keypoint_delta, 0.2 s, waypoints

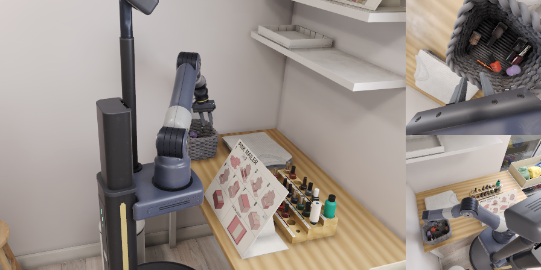R 64 870 1937, 25 97 -4, -90 25 36, 32. Base. Camera 1034, 2 44 90, 100 -4 0

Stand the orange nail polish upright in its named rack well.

R474512511501502511497501499 B500500500
